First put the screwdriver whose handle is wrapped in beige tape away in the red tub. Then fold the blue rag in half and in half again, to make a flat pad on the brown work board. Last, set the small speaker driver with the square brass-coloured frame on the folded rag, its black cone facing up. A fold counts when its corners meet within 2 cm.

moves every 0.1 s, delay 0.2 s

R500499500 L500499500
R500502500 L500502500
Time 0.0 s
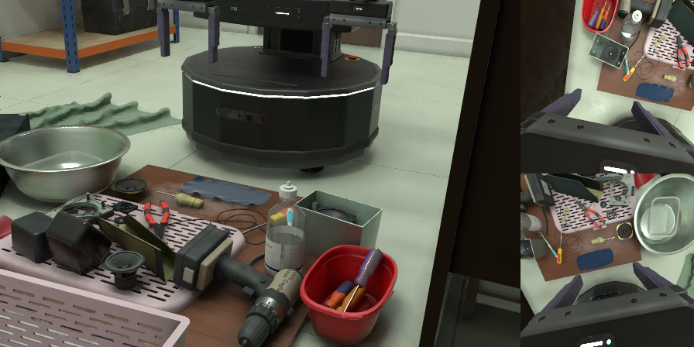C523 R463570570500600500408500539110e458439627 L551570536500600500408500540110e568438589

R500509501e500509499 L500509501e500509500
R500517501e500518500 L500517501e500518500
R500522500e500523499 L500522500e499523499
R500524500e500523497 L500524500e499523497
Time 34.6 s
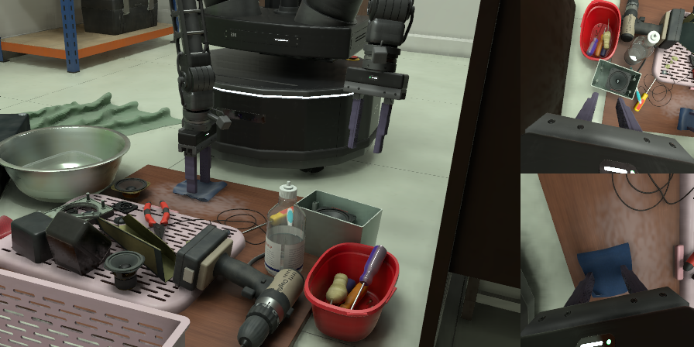C523 R468650572500600500463500407058e456503601 L556599514490598482411500546040e570466578

hold
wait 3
R500504500499500500490
R500504500499500500490
R500504500499500500490
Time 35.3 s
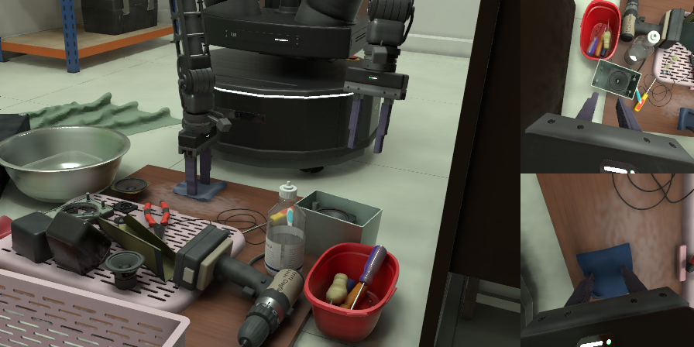C523 R468650572500600500463500407058e456504601 L556599514490598482411500546040e570466578

hold
R500504501499500500490
R500504501500499500490
R500504500500499500490
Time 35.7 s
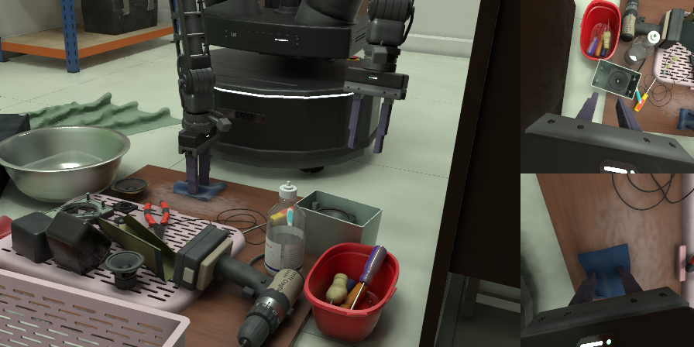C523 R468650572500600500463500407049e456503601 L556599514490598482411500546040e570466578

R500504501499500500490
R500504501499500500490
R500504501500500500490
R500504501500500500490
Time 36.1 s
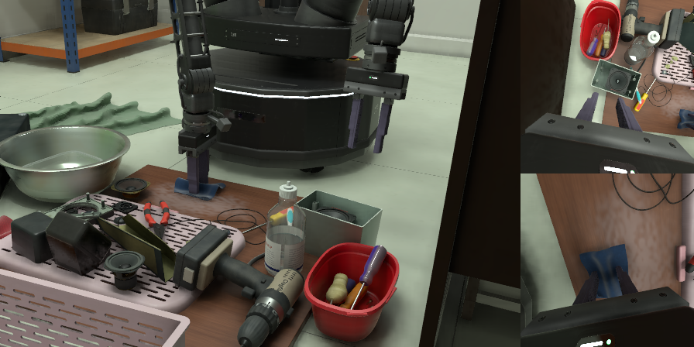C523 R468650572500600500463500407035e456503601 L556599514490598482411500546040e570466578

R500504501499500500490
R500504501499500500490
R499504501500500500490
R499504501500500500492
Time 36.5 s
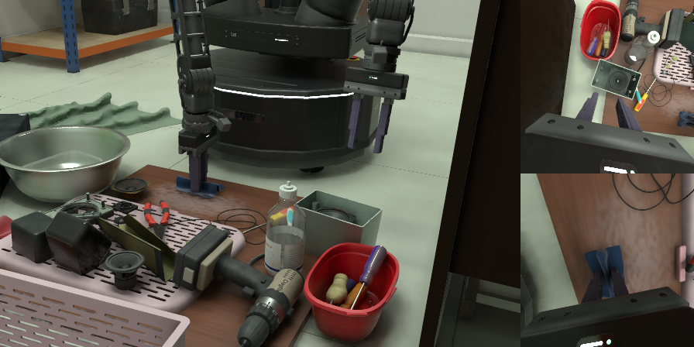C523 R468650572500600500463500407016e456503601 L556599514490598482411500546040e570466578

R500504501499500500495
hold
hold
R500492501500503501500
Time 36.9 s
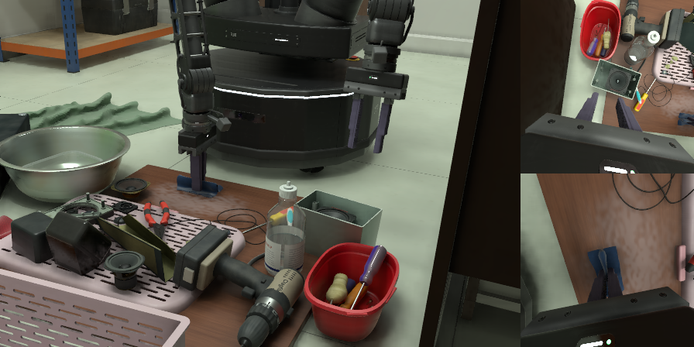C523 R468650572501600499463500407007e456503601 L556599514490598482411500546040e570466578

R499481500500507502500
R497480497497514505500
R494484495494521509500
R493490494492523512500
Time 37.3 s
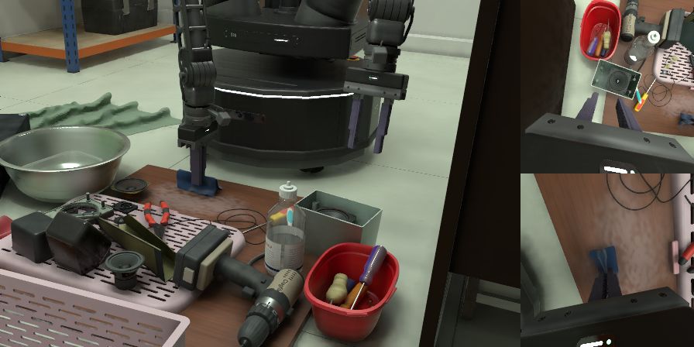C523 R467644572496600498453497412005e461497601 L556599513490598482411500546040e570466578

R491495493491523514490
R490498492490523515500
R490499492490523515500
R491499494491523515500
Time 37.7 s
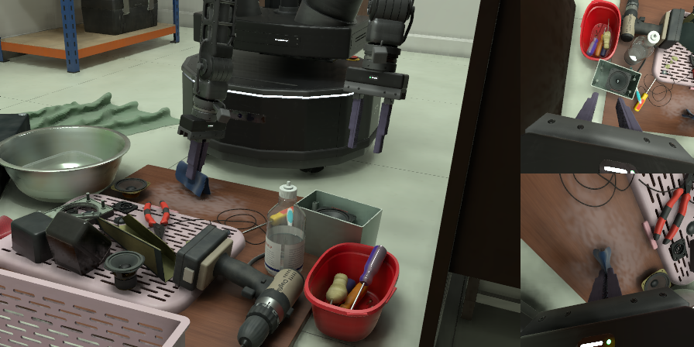C523 R464642569478597491430478432005e482495602 L556599514490598482411500546040e570466578

R492500494491523515500
R492501495490523515500
R493501496490522515500
R495503496491521516500
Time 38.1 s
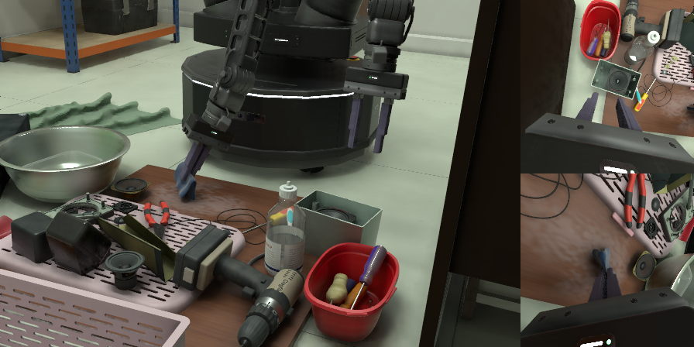C523 R459642566450586491419450468004e509509610 L556599514490598482411500546040e570466578

R499505497492520516500
R507509498494513514500
R515511498497505511500e502538509
R518510498499501507500e496525504
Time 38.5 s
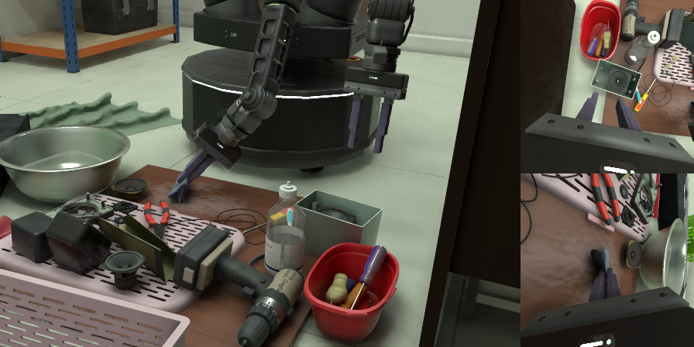C523 R459643565432573498427432495004e514522614 L556599514490598482411500546040e570466578

R517506496499500503500e493514499
R516504494e492509497
R514503495
R508501497
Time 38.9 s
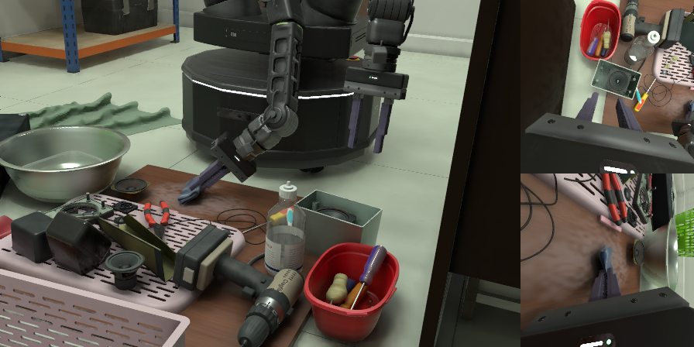C523 R467648563426567499433426498004e513535615 L556599514490598482411500546040e570466578

hold
hold
hold
R498497500500500500511
R497496500
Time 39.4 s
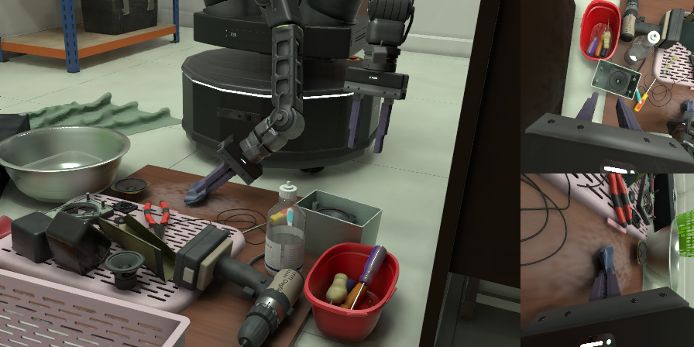C523 R469648562426567498433426498004e512536615 L556599514490598482411500546040e570466578

R498497500
R499498500
hold
hold
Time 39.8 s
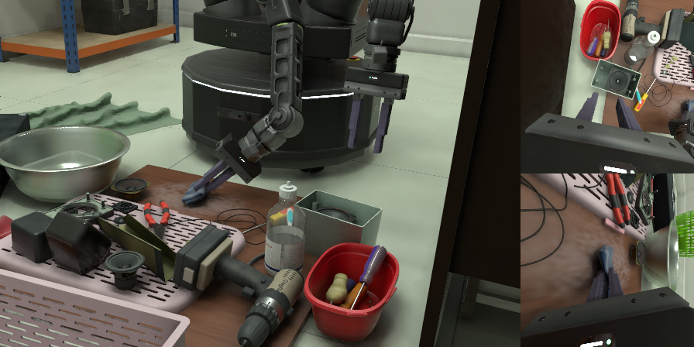C523 R468647562426567498433426498015e513535615 L556599514490598482411500546040e570466578

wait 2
R506499500
R513498501
R516498501
R516498500
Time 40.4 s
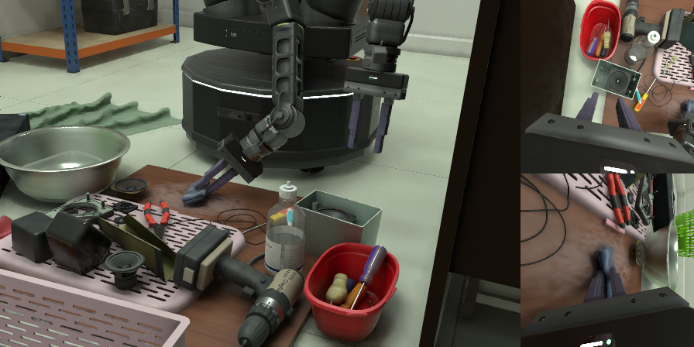C523 R470647562426567498433426498015e513535615 L556599514490598482411500546040e570466578

R516498500
R515495501499502500500
R510484502495511495500
R504474502491521490500
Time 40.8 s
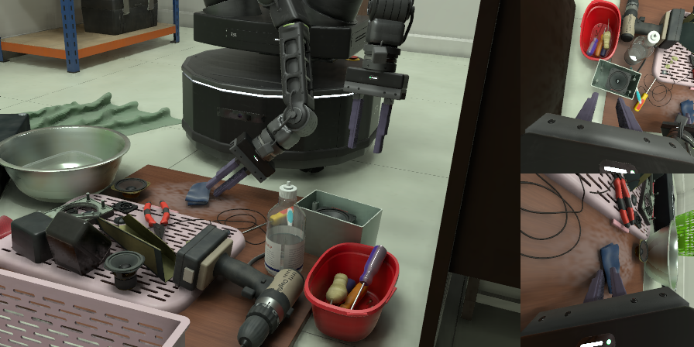C523 R477646562426567498433426499015e514537617 L556599514490598482411500546040e570466578

R498477502489526488500
R492486502488528487500
R489492501488528487500
R488495501489528487500
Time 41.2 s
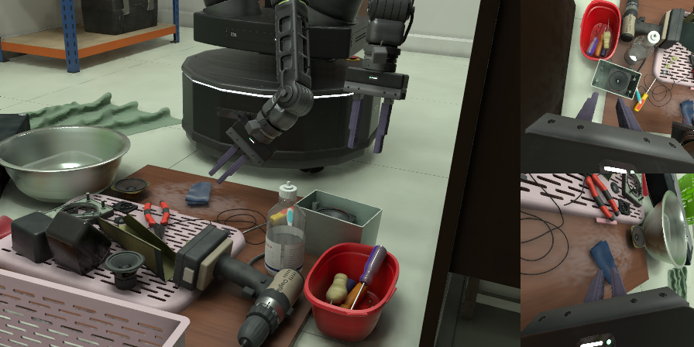C523 R478637563440579511428440536015e511520611 L556599514490598482411500546040e570466578

R487497500489528487500
R487497500488527487500
R487497499488527487500
R488497499488527487500
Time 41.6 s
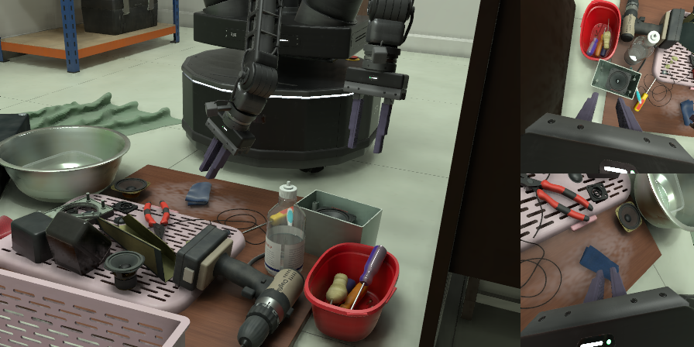C523 R472636563463592516442464573015e500508606 L556599514490598482411500546040e570466578

R488496498489527487500
R487496497489527487500
R486496497488527487500
R488495498489525488500
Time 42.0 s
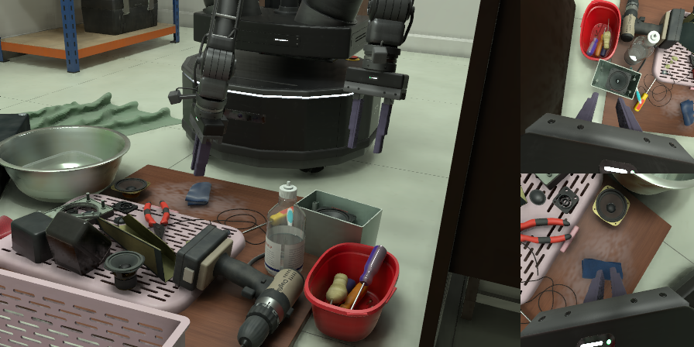C523 R467635563488599510474487596015e484497602 L556599514490598482411500546040e570466578

R492496498493516493500
hold
hold
hold
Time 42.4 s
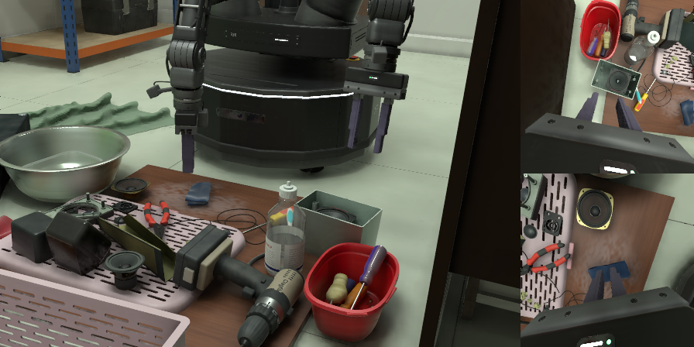C523 R463634562500600500497500600015e473492602 L556599514490598482411500546040e570466578

R504503500500502500540
R509507500500504500540
R510508499500504500540
R510508499500504499540
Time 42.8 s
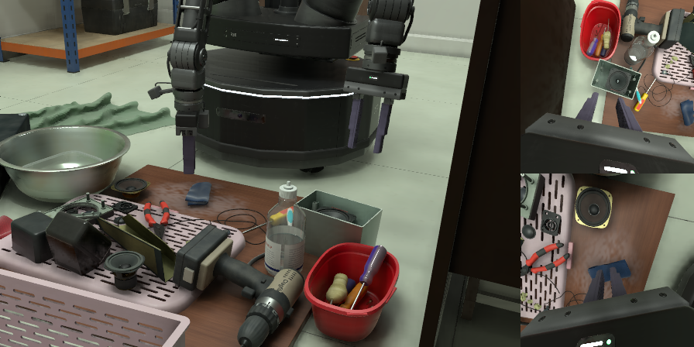C523 R465635562500600500500500600015e474493602 L556599514490598482411500546040e570466578

R509508500500504499540
R508509499500504500540
R508510499499503500540
R506510500499502500540
